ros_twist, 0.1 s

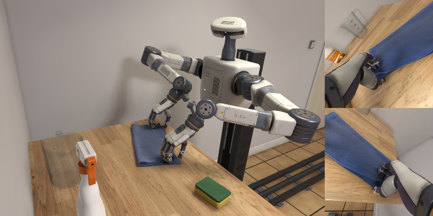R 471 77 18, -1 1 -100, 98 -20 -1, 38, tips 15 23 124, 20 77 123, 4 75 124, -13 72 121, -28 73 109. L 530 326 19, -2 0 -100, -98 20 2, 38, tips 15 -22 124, 21 -76 124, 4 -75 124, -12 -71 121, -28 -73 109. Camera 915 981 521, -41 -83 -38, -90 43 4

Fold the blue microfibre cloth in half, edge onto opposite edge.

right_twist: {linear: {x: -0.013, y: 0.003, z: 0.000}, angular: {x: 0.00, y: 0.00, z: 0.00}}
right_gripper: {position: 0.024}
right_thumb: {thumb_x: 0.005, thumb_y: 0.063, thumb_z: -0.019}
right_index: {index_x: -0.001, index_y: -0.045, index_z: 0.000}
right_middle: {middle_x: 0.002, middle_y: -0.030, middle_z: -0.004}
right_ring: {ring_x: 0.000, ring_y: 0.000, ring_z: 0.000}
right_little: {little_x: 0.000, little_y: 0.000, little_z: 0.000}
left_twist: {linear: {x: -0.014, y: 0.001, z: 0.001}, angular: {x: 0.00, y: 0.00, z: 0.00}}
left_gripper: {position: 0.038}
left_thumb: {thumb_x: 0.000, thumb_y: 0.000, thumb_z: 0.000}
left_index: {index_x: 0.001, index_y: 0.009, index_z: 0.009}
left_middle: {middle_x: 0.000, middle_y: 0.000, middle_z: 0.000}
left_ring: {ring_x: 0.000, ring_y: 0.000, ring_z: 0.000}
left_little: {little_x: 0.000, little_y: 0.000, little_z: 0.000}
